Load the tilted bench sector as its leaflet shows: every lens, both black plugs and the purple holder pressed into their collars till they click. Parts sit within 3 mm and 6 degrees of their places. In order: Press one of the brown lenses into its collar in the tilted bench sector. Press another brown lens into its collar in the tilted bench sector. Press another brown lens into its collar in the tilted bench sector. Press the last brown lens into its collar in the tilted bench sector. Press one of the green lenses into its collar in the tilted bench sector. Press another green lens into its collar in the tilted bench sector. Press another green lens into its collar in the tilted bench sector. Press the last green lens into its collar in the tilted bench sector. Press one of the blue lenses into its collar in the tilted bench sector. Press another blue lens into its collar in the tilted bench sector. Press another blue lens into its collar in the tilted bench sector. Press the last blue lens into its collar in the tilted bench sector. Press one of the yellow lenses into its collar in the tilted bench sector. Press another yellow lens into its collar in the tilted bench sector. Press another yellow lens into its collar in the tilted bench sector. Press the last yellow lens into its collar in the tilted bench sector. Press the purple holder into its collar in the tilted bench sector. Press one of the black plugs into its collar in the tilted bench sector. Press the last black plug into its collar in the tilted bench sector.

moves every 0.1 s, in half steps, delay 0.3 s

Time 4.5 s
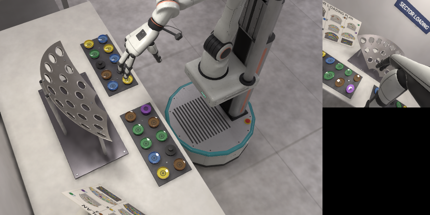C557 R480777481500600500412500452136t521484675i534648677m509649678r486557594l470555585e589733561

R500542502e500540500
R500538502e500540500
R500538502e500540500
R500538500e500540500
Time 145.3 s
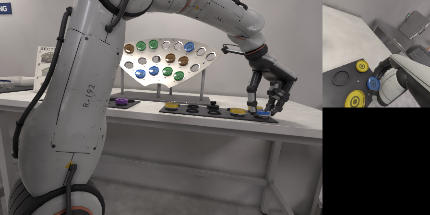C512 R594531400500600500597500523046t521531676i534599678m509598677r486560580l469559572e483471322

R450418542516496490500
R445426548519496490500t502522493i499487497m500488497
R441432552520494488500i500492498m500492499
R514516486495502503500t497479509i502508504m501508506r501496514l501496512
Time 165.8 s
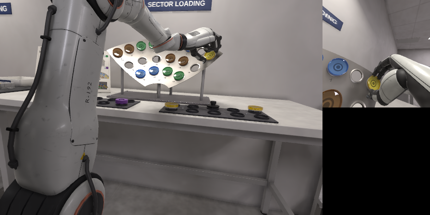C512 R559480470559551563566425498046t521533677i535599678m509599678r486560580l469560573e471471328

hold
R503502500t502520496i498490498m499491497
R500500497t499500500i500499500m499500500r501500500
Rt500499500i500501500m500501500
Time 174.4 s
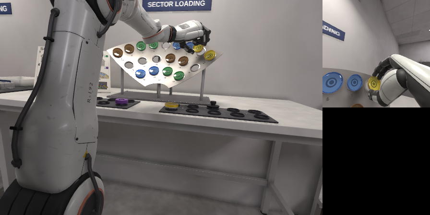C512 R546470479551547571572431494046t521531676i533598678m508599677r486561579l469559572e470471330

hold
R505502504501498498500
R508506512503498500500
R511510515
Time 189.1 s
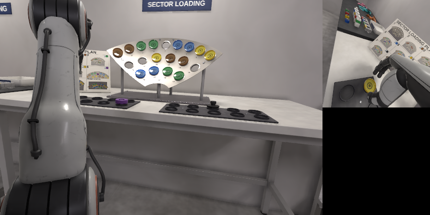C512 R387526465500600501438500578063t521524676i534608678m509608678r486557593l470556584e448479347

R501516498t500503500i500495500m500495500
R501508498t500503500i500495500m500494500
Rt500499500i500495500m500499500
Rt501507499i499497499m500497498
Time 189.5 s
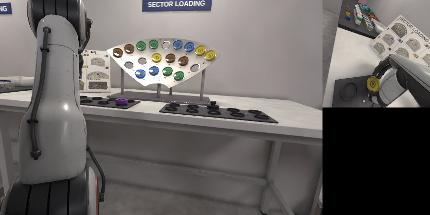C512 R387531465500600501438500578052t521529676i534602678m509602678r486557593l470556584e449479346

Rt502522496i498491498m500490497r500500497l500500497
Rt503536491i498485496m499484495r500500496l501500496
Rt503538489i498482495m499483494r500500496
Rt503539488i498480495m499481493r500500496l501501496
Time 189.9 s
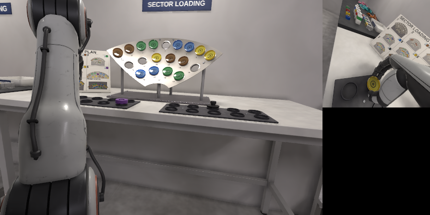C512 R386532465500600501438499578048t521530676i534599678m509599677r486557593l470556584e449479346

Rt504538489r500500496
R503494497r500501496l501501497
R504476498503500500500r499501496l500501497
R510452498506500499500
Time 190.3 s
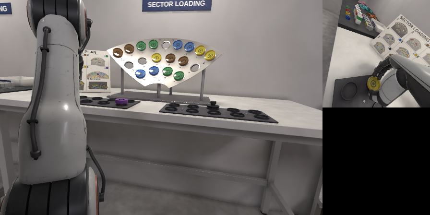C512 R387532465500600501438499578046t521532676i534599678m509599678r486557588l470556579e449479346

R527428499511498499500r499501496l500501497
R548416501517494498500
R567418501521494499500r500501497l500501497
R580426501525494498500
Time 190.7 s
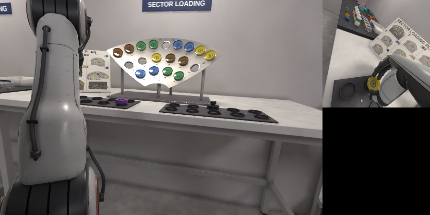C512 R389523465501600505437496578046t521531676i534598678m509598678r486558583l470558575e450477344

R584434502528494497500r500502499l500501499
R588438503528494497500
R593444507528492497500
R596448507529492496500
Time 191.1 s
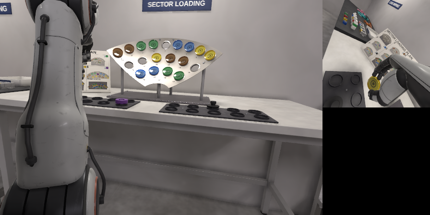C512 R403509467501598521434485573046t521531676i534598678m509598678r486559580l469559572e455474337

R597452508531494497500
R596454510531494497500
R599460512531492497500
R601462513529492496500
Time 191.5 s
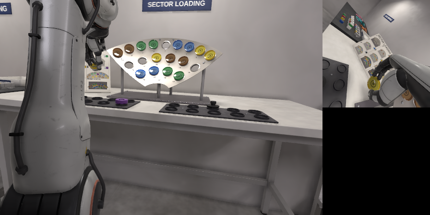C512 R423496470501590543429470564046t521531676i534598678m508598678r486560580l469559572e462470326

R601466516529494496500
R600470521528494497500
R600476526525494498500
R598480532525494498500
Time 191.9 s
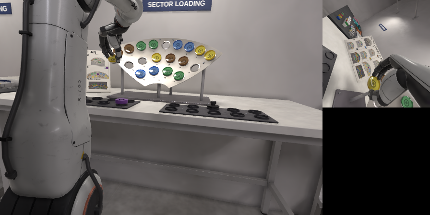C512 R447486475499576565425457550046t521531676i534598678m508598678r486560580l469559572e466469319

R592490540524496496500
R581500547520496498500
R553510546513498497500
R523516538507500498500
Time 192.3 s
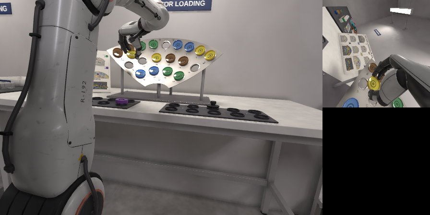C512 R468481483497562578422450537046t521531676i534598678m508598678r486560580l469559572e470470325

R505512519
hold
hold
hold
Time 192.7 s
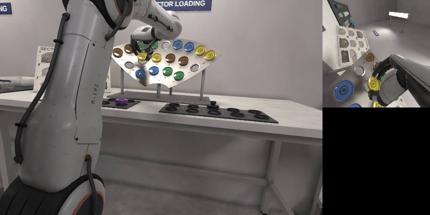C512 R476483491496558582421448533046t521531676i534598678m508598678r486560580l469559572e474472333

R498498499
hold
R499500502
R498504509
R498508514
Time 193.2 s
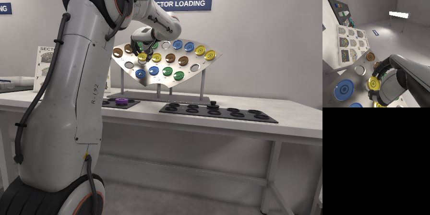C512 R476483491497557582421448533046t521531676i534598678m508598678r486560580l469559572e474472333

R498510514
R500508513
R499504510
R499506510502500501500
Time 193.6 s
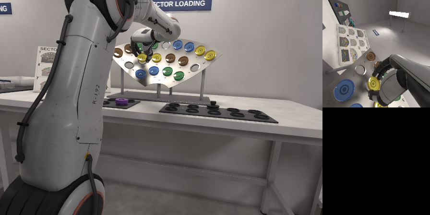C512 R476485493497558582421448533046t521531676i534598678m508598678r486560580l469559572e474473335

R501506508
R501504506
hold
hold
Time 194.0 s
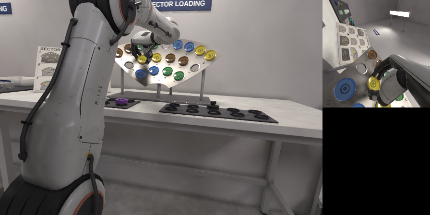C512 R475487496496557582421448533046t521531676i534598678m508598678r486560580l469559572e475474338

R500502503t502520496i498490498m500491498
R500500500t501500500i500499500m500499500
Rt500499500i500501500m500501500
R500500500t500499500i500502500m500502500
Rt500499500i500502500m500502500
Rt500498500i500503500m500503500
Rt500497500i500505500m500505500r500499502l501497503
Ri499505500r500497509l500498504
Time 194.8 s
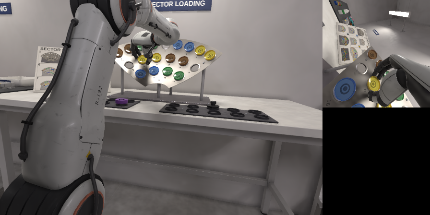C512 R475487497496557582421448533051t521528677i534600678m509600678r486560580l469559572e475474338

R501498496i499506500m500503500l501498508
R502488478497500500500t501495500i499508500m500504500r500499505l501499506
R500476456494502501500t501498500i500504500m500502500r500500503l501500502
R493476427486504501500t501500500i500499500r500500503l500500502
R487488409475506502500t500502500r500500503l500500502
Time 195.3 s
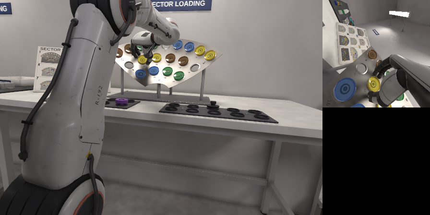C512 R475487496496557582421448533059t521526676i534607678m509606678r486557588l469557579e475474337

R486504405466508503500r500500503
R483516405463508503500l501500502
R482526412462508502500r500500502
R483530418461508504500l501499502
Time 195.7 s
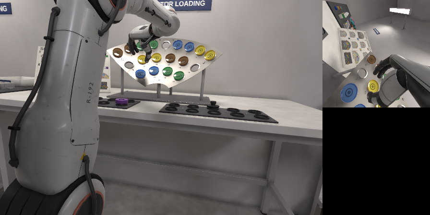C512 R474484482498565576423451540062t522525676i533608678m509607678r486557591l469556582e472470326

R483536423459508502500
R482540425459508502500
R482544428461508504500
R482548428461508504500
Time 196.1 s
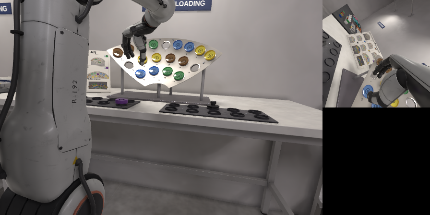C512 R471490462500582557427461557061t522525676i533608678m509607678r486557594l470556584e467468314

R482556431462508502500
R482564431462508502500
R483570436463508503500
R485572446467508502500
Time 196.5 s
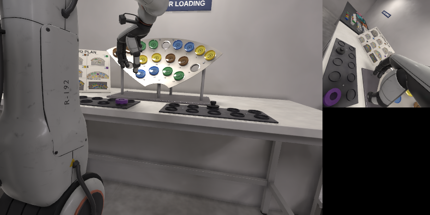C512 R467501445501595532432477570061t522525676i533608678m509607678r486557594l470555585e465468308

R491564464476504501500
R495546481486502501500
R499526494494500501500
hold
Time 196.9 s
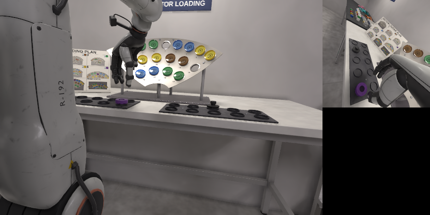C512 R463516430501600507438495578061t522525676i533608678m509607678r486557594l470555585e464468304

hold
hold
R501512498
R501526498t500502500i500498500m500497500
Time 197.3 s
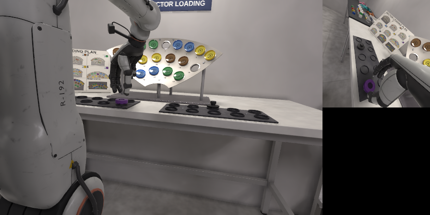C512 R463523428500600501438499578061t522525676i533608678m509607678r486557594l470555585e464468304

R500532500t500505500i500495500m500495500
R500530500m500495500
R501524498t500504500i500495500m500495500
R500518497t500503500i500496500m500495500
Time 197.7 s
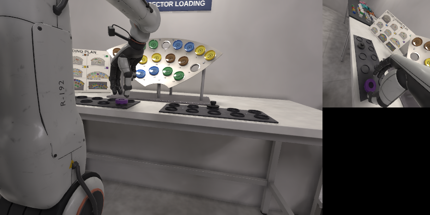C512 R463526428500600501438500578060t522526676i533607678m509607678r486557594l470555585e464468304

R500508497t500503500i500496500m500495500
Rt500499500i500496500m500495500
Ri500496500m501500500
Rt500506499i500498500m500497499r500500499
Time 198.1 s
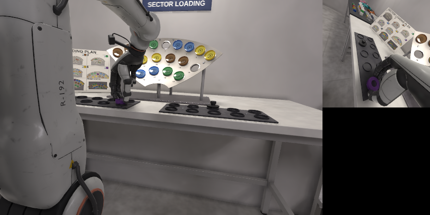C512 R462532428500600501438500578047t522531677i533600678m509599678r486557594l470555585e464468304

Rt501523495i499493498m500491496r500500496l500501497
Rt503536490i498486496m499484494l501500496
Rt503538488i498483495m499482493r500500496l501501496
Ri498482495m499481493r500500496l501501496
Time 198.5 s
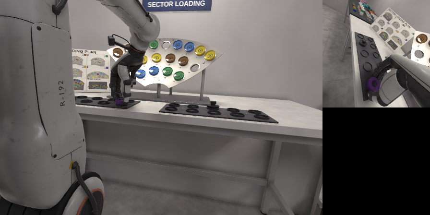C512 R463532428500600501438499578045t522531676i534597678m509597678r486557594l470555584e464468304

R500494500t503537489r500500496
R501478498r500501496l500501497
R503456500506502499500r500501496l500501497
R509432508513504500500
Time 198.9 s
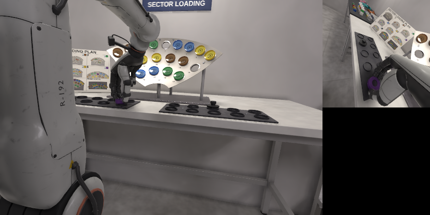C512 R463532428500600501438499578042t522534676i534597678m508597678r486557589l470557580e464468304

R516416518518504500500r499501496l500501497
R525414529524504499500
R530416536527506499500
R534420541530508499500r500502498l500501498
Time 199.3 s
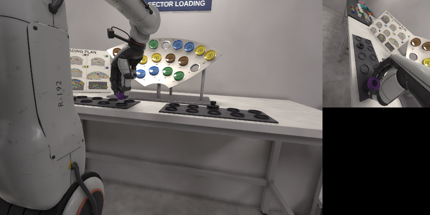C512 R463523429501600506439496579042t522534676i534597678m508597678r487558584l470558576e464468302

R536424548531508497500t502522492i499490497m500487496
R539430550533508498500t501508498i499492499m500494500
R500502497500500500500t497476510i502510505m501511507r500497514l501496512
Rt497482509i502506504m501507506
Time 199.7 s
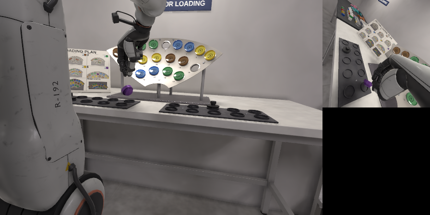C512 R470502439502596528443479579000t524567667i532581674m508579671r486559580l469559573e463468302

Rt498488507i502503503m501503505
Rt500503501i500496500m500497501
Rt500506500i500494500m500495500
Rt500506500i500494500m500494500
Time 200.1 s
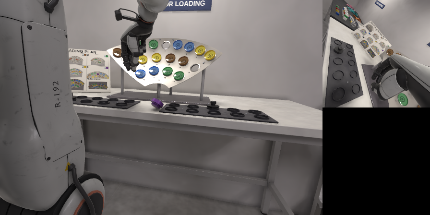C512 R471500440503595530444477579016t521549676i534588678m509585677r486557593l470555583e463468301

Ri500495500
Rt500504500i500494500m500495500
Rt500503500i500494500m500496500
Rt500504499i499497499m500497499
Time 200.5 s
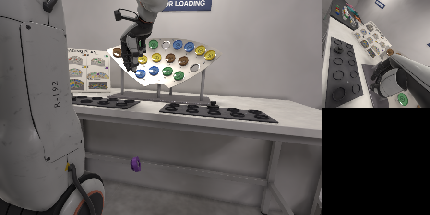C512 R471500440503595530444477579002t522556677i534580678m509578678r486557594l470556584e463468301

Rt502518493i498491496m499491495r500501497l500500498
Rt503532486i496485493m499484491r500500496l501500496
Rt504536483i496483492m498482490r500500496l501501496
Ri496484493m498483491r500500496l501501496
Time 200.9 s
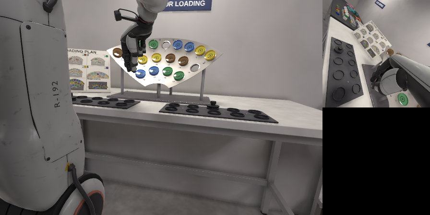C512 R471500440503595530443477579000t522559676i533575678m509574678r486557594l470556584e463468301

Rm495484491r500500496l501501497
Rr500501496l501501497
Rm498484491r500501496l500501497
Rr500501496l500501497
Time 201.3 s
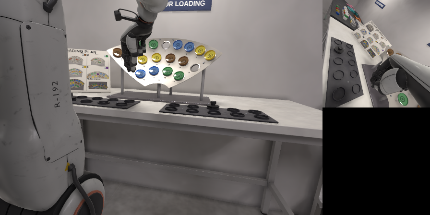C512 R471500440503595530443477579000t523562675i534573677m512572677r486557589l470556580e463468301

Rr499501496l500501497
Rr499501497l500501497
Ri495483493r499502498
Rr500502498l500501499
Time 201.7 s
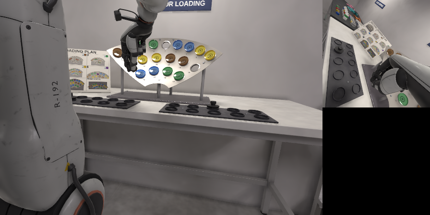C512 R471500440503595530444477579000t522565675i534574677m506569676r486558583l470558575e463468301

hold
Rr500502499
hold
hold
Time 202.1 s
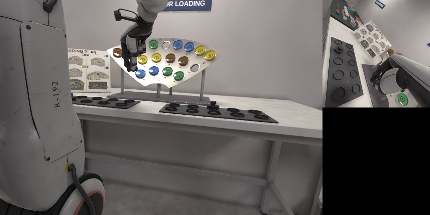C512 R471500440503595530443477579000t522565675i534574678m506569676r486560580l469559573e463468301

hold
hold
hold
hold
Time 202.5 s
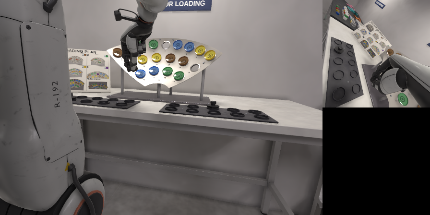C512 R471500440503595530443477579000t522565675i534575678m506569676r486561580l469560572e463468301

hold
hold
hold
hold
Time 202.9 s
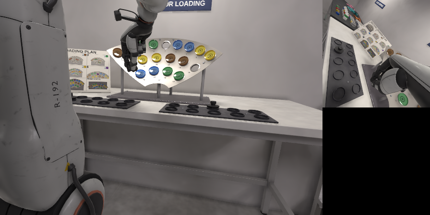C512 R471500440503595530443477579000t522565675i534575678m506569676r486561580l469560572e463468301

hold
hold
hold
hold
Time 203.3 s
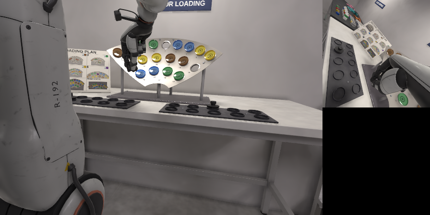C512 R471500440503595530443477579000t522565675i534575678m506569676r486561580l469560572e463468301

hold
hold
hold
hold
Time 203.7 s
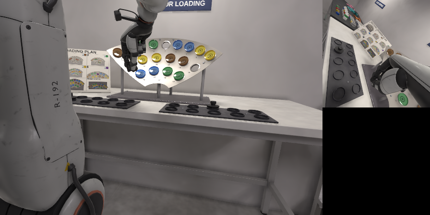C512 R471500440503595530443477579000t522565675i534575678m506569676r486561580l469560572e463468301

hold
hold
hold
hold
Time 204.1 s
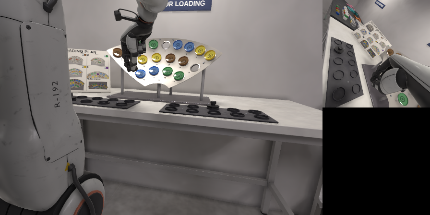C512 R471500440503595530443477579000t522565675i534575678m506569676r486561580l469560572e463468301

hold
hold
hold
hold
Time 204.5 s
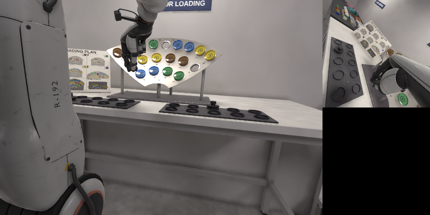C512 R471500440503595530443477579000t522565675i534575678m506569676r486561580l469560572e463468301

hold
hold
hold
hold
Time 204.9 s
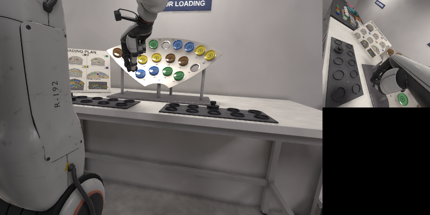C512 R471500440503595530443477579000t522565675i534575678m506569676r486561580l469560572e463468301

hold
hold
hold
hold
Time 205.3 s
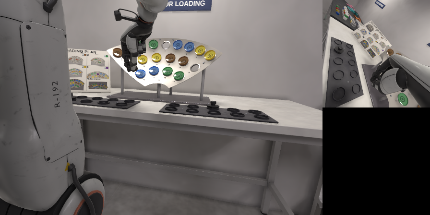C512 R471500440503595530443477579000t522565675i534575678m506569676r486561580l469560572e463468301

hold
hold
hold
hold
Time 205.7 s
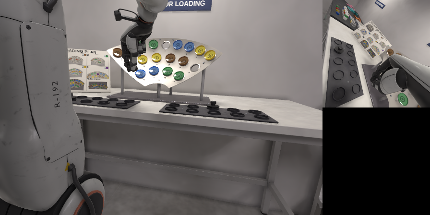C512 R471500440503595530443477579000t522565675i534575678m506569676r486561580l469560572e463468301

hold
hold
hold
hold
